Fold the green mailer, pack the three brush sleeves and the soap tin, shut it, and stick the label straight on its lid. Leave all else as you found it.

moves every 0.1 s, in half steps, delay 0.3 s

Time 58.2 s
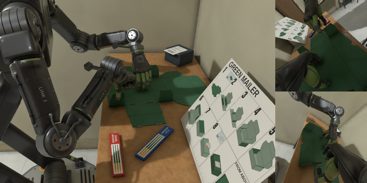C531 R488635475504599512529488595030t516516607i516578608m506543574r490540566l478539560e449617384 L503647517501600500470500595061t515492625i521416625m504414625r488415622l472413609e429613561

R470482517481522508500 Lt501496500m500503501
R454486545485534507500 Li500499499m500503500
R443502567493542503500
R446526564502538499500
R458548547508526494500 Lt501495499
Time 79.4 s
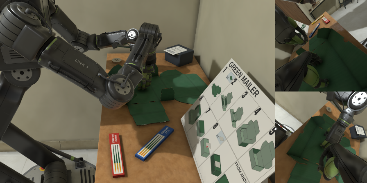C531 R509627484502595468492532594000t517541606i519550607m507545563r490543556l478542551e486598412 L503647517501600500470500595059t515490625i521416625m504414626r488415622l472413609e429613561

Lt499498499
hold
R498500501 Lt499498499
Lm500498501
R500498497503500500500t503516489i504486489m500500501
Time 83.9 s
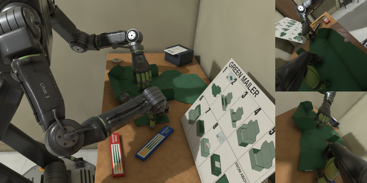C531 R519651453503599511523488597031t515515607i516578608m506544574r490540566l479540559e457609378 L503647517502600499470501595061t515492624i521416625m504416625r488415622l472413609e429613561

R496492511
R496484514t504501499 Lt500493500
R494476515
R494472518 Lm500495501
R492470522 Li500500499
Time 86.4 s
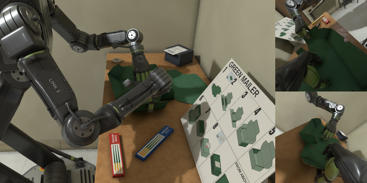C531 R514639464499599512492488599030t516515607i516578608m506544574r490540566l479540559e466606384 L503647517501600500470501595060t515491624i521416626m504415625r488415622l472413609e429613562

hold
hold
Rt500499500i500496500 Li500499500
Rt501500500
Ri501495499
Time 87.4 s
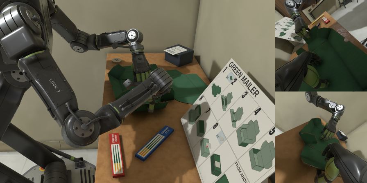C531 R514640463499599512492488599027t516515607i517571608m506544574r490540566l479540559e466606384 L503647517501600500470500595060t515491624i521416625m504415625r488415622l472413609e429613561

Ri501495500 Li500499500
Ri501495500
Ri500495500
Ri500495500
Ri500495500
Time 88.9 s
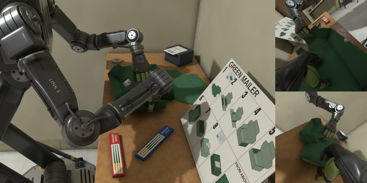C531 R514640463499599512492488599008t516523606i522548604m506544572r490540564l479540558e466606384 L503647517501600500470500595060t515491624i521416625m504415625r488415622l472413609e429613561

Rt502518491i503488494m500500497r500500497l500500498
Rt502518488i503487490m500500497r500500497l500500498
Ri503486488m500500497l500500498 Li501498500
Rm500500497r500501497l500501498
hold
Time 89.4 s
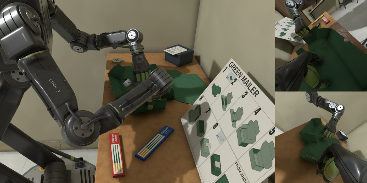C531 R514639463499599512491488599000t517531609i520545605m506544568r490540561l479540555e467606384 L503647517501600500470500595060t515491624i521416625m504415625r488415622l472413609e429613561

Rm500501497r500501498l500501498
hold
R503496503r499501498l500501499 Lm500499501
R503490503
R500474510492502499500
R499460524480502498500
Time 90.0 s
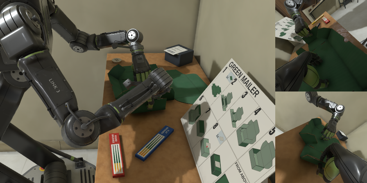C531 R514639463499599512491488599000t517531609i520545605m506545564r490541557l479541552e467606384 L503647517501600500470500595060t515491624i521416625m504415625r488415622l472413609e429613561

R493450545467500498500
R486448565459500497500e568478581
R482458582455500495500i504484486r500501500
R479474594452500495500
R478496593456502497500 Lm499499502
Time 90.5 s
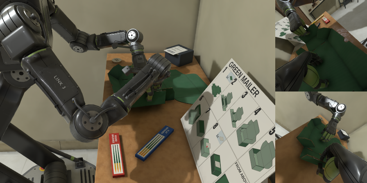C531 R513633466500600502492498600000t517532609i520545605m506545563r490542556l478542551e474603389 L503647517501600500470500595060t515491624i521416625m504415625r488415622l472413609e429613561

R480512586462504497500
R486520563472504500500
R495520532484502500500e508484542
R510504477514504504500e504496451 Li499501500m500499501
R522488425545504507500e485516373 Lm500500501
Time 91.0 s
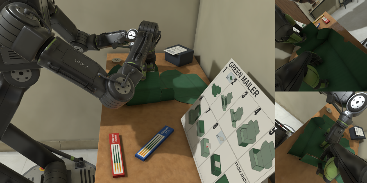C531 R507626489505591459492541591000t517531610i520545606m506546562r490544555l478542551e488596420 L503647517501600500470501595061t515491624i521415625m504415625r488415622l472413609e429613561

R529492399556504509500
R527504400555504507500 Lt500496500
R518506439535502505500
R508502478514502501500
hold
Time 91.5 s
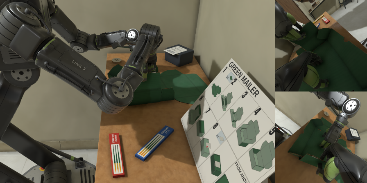C531 R509625481503597477491523597000t517531609i520545606m506545562r490543556l478542551e486596405 L503647517501600500470500595060t515491624i521415625m504415625r488415622l472413609e429613561

hold
R503496495503500500500t502515489i504485486 Li501499500
R505490491506500501500t501507496i502493494
R504474492508500501500t500499500i500500501
R503456497508500501500t500497500i500502501
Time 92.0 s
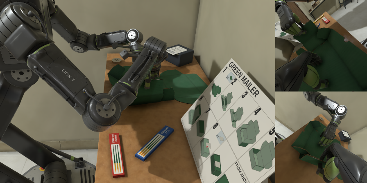C531 R511626474501600494492507599000t517532609i520545606m506545563r490543556l478542551e479599393 L503647517501600500470501595060t515491624i521416625m504415625r488415622l472413609e429613561

R503442500t500495499i499503500
R500446500t500489497i498519500m500499504r500499502l500499501
R498468501t499488499i497519501m500498504r500500504l501498505
R498490501t500495499i498518501m500499507r500499504l500499503
Rt500502499m500500506r500497505l501498505
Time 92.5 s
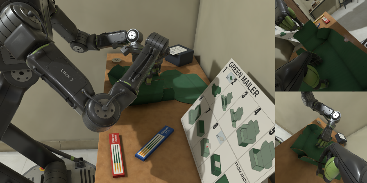C531 R512620473501600500492500600001t517530610i520547607m506545563r490543556l478542551e480597391 L503647517501600500470501595060t515491624i521415625m504415625r488415622l472413609e429613561

R501500502t501505498m500500506r500497504l500499504 Li499500500
R504498499t501506499i500499500m500500505r500499505l501499505
R519484495t500504498i500495498m500500502l500500502 Lt499494501
R537470495t500503500i500498500m500500501l501500501
R555478504498498504500t500505498i501495498m500500499r500500499l500500499
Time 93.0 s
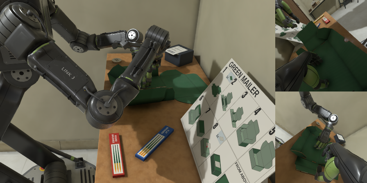C531 R512614473500600500492500600020t517521607i517569608m506543571r490540562l478539556e482595392 L503647517501600500470501595060t515491624i521415625m504415625r488415622l472413609e429613561

R566498518495496507500t500500501i500501501m500500501r500500501l501500500
R565528535492492509500 Lt500494500i501500500
R558554549490490510500t500498501r500500501l500500501
R553568552489490512500
R552566551489490512500
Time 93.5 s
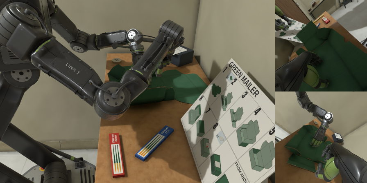C531 R523610474497600498490502599011t517528605i518565607m506543574r490540565l479539559e487591398 L503647517501600500470500595060t515491625i520416625m504416625r488415622l472413609e429613561

R544558544492490509500
R533546535492492506500
R518526519 Lm500499501
hold
hold
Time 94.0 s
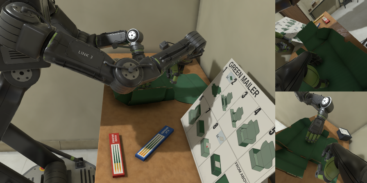C531 R537626486486598488480509598014t517526607i517567608m506543575r490540566l478539560e494584423 L503647517501600500470500595060t515491625i521415625m504415625r488415622l472413609e429613561

Lt499495499
Li499500500
hold
L494512502t499504500i499490500m499489501r500491500l500492498
L494490502t499506501i499488500m500487501
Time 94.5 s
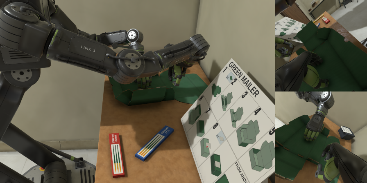C531 R539629488485598486478511597014t517526607i517567608m506543575r490540566l478539560e495582429 L503647517501600500470500595060t515491625i521416625m504415625r488415622l472413609e429613561

L497478493501486502500t499509501i500488500m500486501
L501476479500464500500t500506500i500497500m500494500
L502486467500450500500t501503500i501502500m500502499
L504494463500444500500m500505499e478528464
L507498464500440500500e479530455
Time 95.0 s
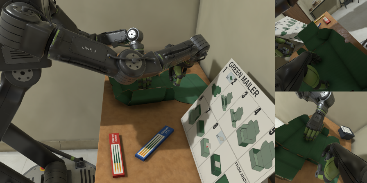C531 R540630489485598486478511597014t517526607i517567608m506543575r490540566l478539560e495582429 L503645517500600500466500594078t514497625i520404625m504403626r488406622l472405607e428613562

L508500465502440499500i500501500e482528450
L506502467502444499500e487526449
L504506471500448500500e493516462
L502514477500460500500e496506483
L501524489
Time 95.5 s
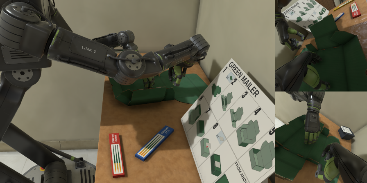C531 R539630488485598486478511597014t517526607i517567608m506543575r490540566l478539560e495582429 L505644508500600500423500564078t515500625i521406625m504406625r488406622l472405607e422621552

L497524497500496500500
L496514501
L496514501501500502500
Lm500499501
hold
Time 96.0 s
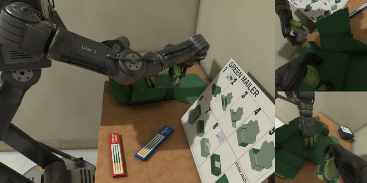C531 R539629488486598486478511597014t517526607i517567608m506543575r490540566l478539560e495582429 L506647503501600500408501539078t515500624i521407625m504407625r488406622l472405607e421623547

R500514500
R499544498 Lm500498501
R499562498
R497560500 Lt501498500m500497502
R497540500
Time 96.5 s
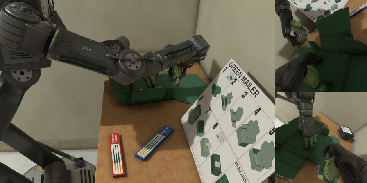C531 R540631488486598486478511597014t517526607i517567608m506543575r490540566l478539560e495582429 L506647503501600500408501539078t514501624i521407625m504408625r488406622l472405607e421623546

R499516498 Lm500496502
hold
hold
Lt501498500m500496501
hold
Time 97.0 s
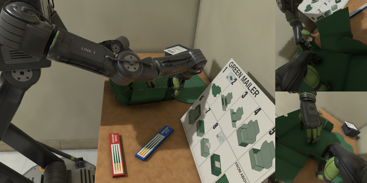C531 R539643488485598486478511597014t517526607i517567608m506543575r490540566l478539560e493585433 L506647503501600500408501539078t515501624i521407625m504408625r488406622l472405607e420623547

Lt502497501m500495501
R497498500
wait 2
Lm500494500
hold
Rt500505500i500495500
hold
Ri500495500
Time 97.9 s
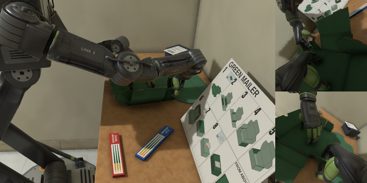C531 R539643488486598486478511597014t517526607i517567608m506543575r490540566l478539560e493585432 L506647503501600500408501539078t515500625i521407625m504408625r488406622l472405607e420623547

Ri501495500
Ri501495500 Lm499494501
Rt501498500i501495500
Rt500496500i500495500
Ri500495500 Lt502497500
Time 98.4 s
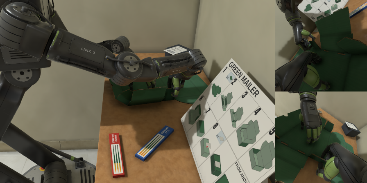C531 R539643488486598486478511597005t517532607i518561608m506543575r490540566l478539560e493585432 L506647503501600500408501539078t515500625i521407625m504407625r488406622l472405607e421623547

Rt500498500i501495500 Lm499493501
Rt500502500i500499499
Rt501507498i501496497m500500498r500500498l501500499
Rt500505500i500497500m500501500r501500500l501500500
Rt500505500r500500501
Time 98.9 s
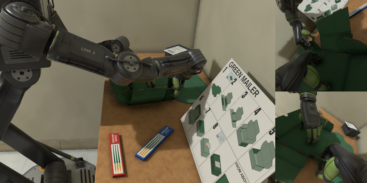C531 R539643488486598486478511597005t517528607i519554608m506543575r490540566l478539560e493585433 L506647503501600500408501539078t515500624i521407625m504407625r488406622l472405607e421623547

Rt500500501i500501501m500500501r500500501
Rt501505498i501496497m500500499r499500499l500500499
Rt501510495i502492494m500500497r500500497l500500497
Rt501512493i502489492
Rt501511494m500500497r500500497l501500497
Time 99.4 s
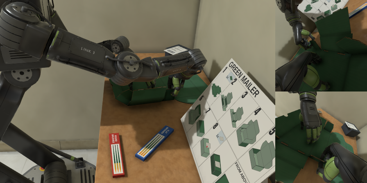C531 R539643488486598486478511597000t518533607i519552608m506544574r490540566l479539560e493585433 L506647503501600500408501539078t515500624i521407625m504407625r488406622l472405607e420623547

R500498497t501512494i502488492m500500497r500500497l501501497
Ri502488492m500500497r500500497
Rm500500497r500500497l500500498
Rm500500497r500500497l500500498 Lm499493501
hold
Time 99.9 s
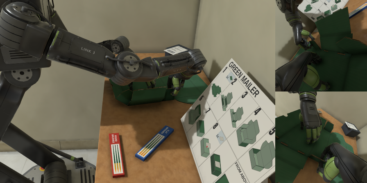C531 R539643488486598486478510597000t518536606i520552607m506544570r490540562l479540555e493585433 L506647503501600500408501539078t515500624i521407625m504407625r488406622l472405607e421623547

R495494494501498494500i502487492m500500497r500501498l500501498
R484484493501498486500
R473480489504498479500 Lt502498501
R464480488507498477500m500501498r499501499l500501499
R459480487507498477500
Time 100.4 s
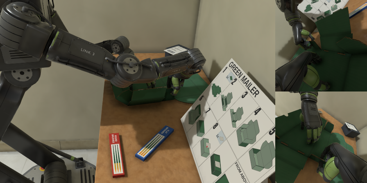C531 R539642488489598487477510597000t518536606i520552608m507544565r490540558l479540552e493586431 L506647503501600500408501539078t515499624i521407625m504406625r488406622l472405607e420623547

R456482490505498475500 Lm499495500
R454488491505498475500i503488490r500501499 Lt500493500i500503500m499500500
R452496492505496475500e473522442 Lt499484501i500507501m499504500
R452504492505496475500e471520446 Lt500475500i499512501m499508500
R451514491505496475500 Li500509501
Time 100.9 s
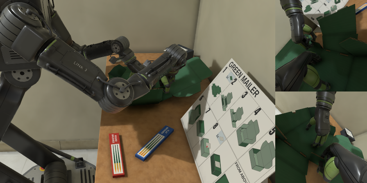C531 R530638486512599492478511597000t518537606i519551608m507545563r490541557l478541551e487597412 L506647502501600500408501540082t517502625i521407625m505403625r488406622l472405607e420623547

R454522491505496475500 Lt500482500i500506500
R460530492504498476500 Lt499493500i500501500
R465534492504498479500i502489493r500501499 Lt499499500i500499500m500499500
Lt499502500i500497500
R492518499 Lt500504500i500496500m500498500
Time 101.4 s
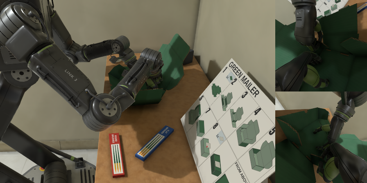C531 R521639484537593498478510597000t517535606i520550607m507545563r490542556l478541551e479602398 L506647503500600500408500539064t516491625i521414626m504410625r488406622l472405607e421623547

R498514501 Lt500506500
R498514501498498501500 Lt500507500i500497500
Lm500499500
Lt500507499
R496514498498502501500 Lt501508499i500499499
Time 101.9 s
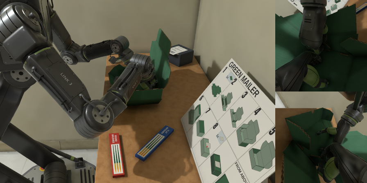C531 R518641483544590500478510597000t517535605i520550607m507545563r490543556l478541551e474605394 L505647502501600500408500539066t515490625i521410626m504408625r488408622l474409608e421623546

R492510491498510501500
R486510486498514501500
R483514488
R482518494
hold
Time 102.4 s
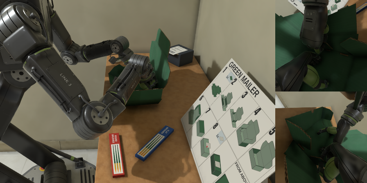C531 R517641482544590499481510598000t517536605i520550607m507545563r490543556l478541551e473605393 L506647502501600500408501539068t514491624i521408625m504408625r489409622l475410608e421623546

Rt505512495i502489492 Lm500499500
R489512496
hold
L501506507
L495476507
L492440506
L485408504497502500500t500503500i500499500
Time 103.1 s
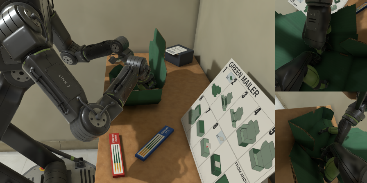C531 R516642481544590498485510598000t514536606i519550607m507545563r490543556l478541551e471606391 L505647502501600500408501539069t514492624i521407625m504407625r489410622l475410608e420623546

L469406512496512498500
Rt505512494 L441432535493534495500
L417462557490552490500
R497506500498502501500 L403482568486562489500
L400492571486566489500e400474592
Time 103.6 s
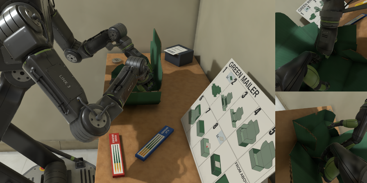C531 R515643481544590498484510598000t516536606i520550607m507545563r490543556l478541551e471607391 L502631504501600499409502542078t515499624i521407625m504407625r488406622l473405607e424621549

R497504497 L400494571486568489500e403466577
L406494566484564490500e414462562
L423494557487554490500
L443496544489542493500
L469498522495524497500
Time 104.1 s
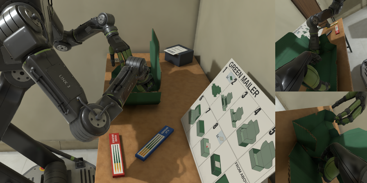C531 R515643481543590497485510598000t517536606i520550607m507545563r490543556l478541551e471607391 L477625521507599485446517583078t515500624i521407625m504407625r488406622l473405607e401615573

hold
hold
hold
hold
Lt505503500i500497500m500496500r500496500l500498499
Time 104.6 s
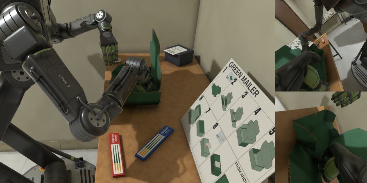C531 R515643481543590497485510598000t517536606i520550607m507545563r490543556l478541551e471607391 L465624530507597475475526593078t515500624i521407625m504407625r488406622l473405607e391609580

Lt514512499i500493500m500485499r499488498l498488494
Lt514518496i502485496m500485498r498485497l497491495
Lt514520493i503485495m501485497r498485496l496494497
Lt513518491i503485495m501485496r498485495l496496497
Lt510512493i502486494m500485495r498486494l496493495
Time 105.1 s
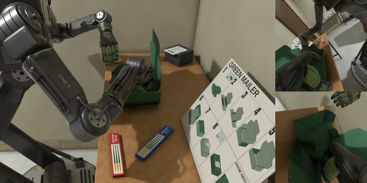C531 R515643481543590497485510598000t517536606i520550607m507545563r490543556l478541551e471607391 L465625530507597475475526593093t524508624i521401625m504397625r487398621l471398604e391609580

Lt511507494i501486492m500485494r498486493
Lt514503494i501490494m500485493r498486492l498492494
Lt515501495i501489493m500488494r499487491l498493494
Lt513500496i501489492m500491496r499489491l498493494
Lt512500495i501493494m500493497r499491493l498495494
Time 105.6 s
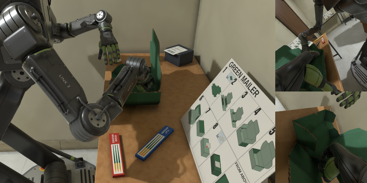C531 R515643481543590497485510598000t517536606i520550607m507545563r490543556l478541551e471607391 L465625530507597475475526593096t543529613i525377615m504374618r484375612l466389598e391609580

Lt514501492i500495495m500494497l498495495
Lt514502491i500495495m500495497r500496497l498497496
Lt512499493i500495495m500495497r500496496
Lt511498494i501495495m500496498l499497496
Rt505512495 L497498497t512498492i501495495m500496498
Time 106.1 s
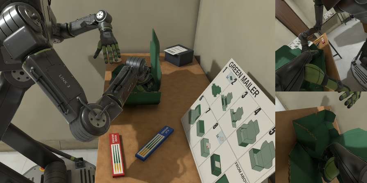C531 R515643481543590497485510598000t517536606i520550607m507545563r490543556l478541551e471607391 L465625530507597475475526593096t566527605i526367608m504359611r482359601l463380590e391609580

Lt511498493m500496498
Lt512498490i500495495m500496497l499497496
Lt512498488i500495495m500496496l499497496
Lt512499486i500495495m500495496
L507514499497502500500t510497489i501496495l499497496
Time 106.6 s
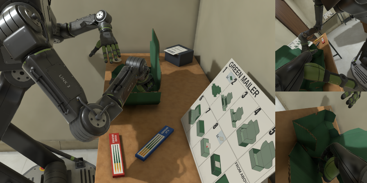C531 R515643481543590497485510598000t518536606i520550607m507545563r490543556l478541551e471607391 L465625530507597475475526593096t585521596i526362604m504352607r482355597l463379588e391609580

L520544502490504498500t507497492i501496495m500498498l499497496
L531568506486508496500t506497493i500499498l498497496
L535580508485510497500t506497493
L531572506487508497500t506497494i500501501
L514552501t506496492
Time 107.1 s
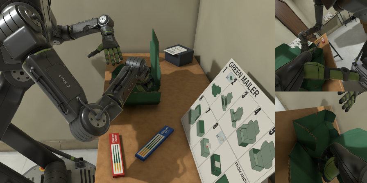C531 R515643481543590497485510598000t518536606i520550607m507545563r490543556l478541551e471607391 L468631530507595470478530593096t601518578i527356596m504347602r482355597l462377585e392611578

L510534500t508496487l501500500
L523528500t508498484
L538520503t506497486l501501501
L544510503t505498485l500501502
L542508504t504498486
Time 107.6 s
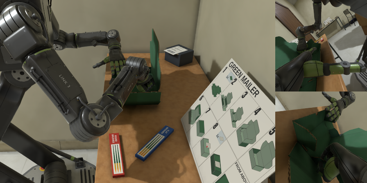C531 R515643481543590497485510598000t518536606i520550607m507545563r490543556l478541551e471607391 L474647531507593463483537591096t612508566i527356597m504346602r482355597l461375583e396615573

L544510503500500500500t504496489l500501501
L544512503t503495490l499498498
L544512503t503495489
L542514504t502497488
L541514503
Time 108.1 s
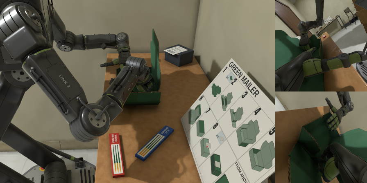C531 R515643481543590497485510598000t518536606i520550607m507545563r490543556l478541551e471607391 L487650533507593463483538591096t620500547i527356597m504346602r482355597l462378586e408616570

L530512502
L513506500
Ll499498497
Ll498497495
Ll497497496
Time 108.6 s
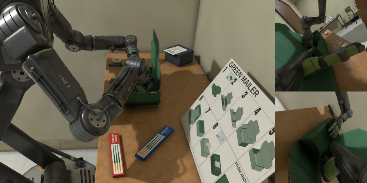C531 R515643481543590497485510598000t518536606i520550607m507545563r490543556l478541551e471607391 L496653533507593463483538591096t623496534i527356597m504346602r482355597l461376584e419614567

L503504500500502500500l496498496
L514506501500504500500l497498496
L518508500500504500500l499500499
L513508500l503503504
L506510501l507507510
Ll507506509
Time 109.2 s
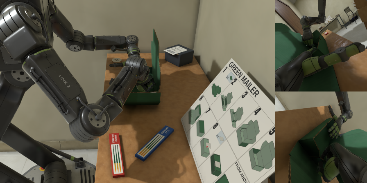C531 R515643481543590497485510598000t518536606i520550607m507545563r490543556l478541551e471607391 L498654534507593463484538591096t623496534i527356597m504346602r482355597l457373579e422614567

Ll506505507
Ll502505506
Ll496503503
Ll492499498
Ll492498496
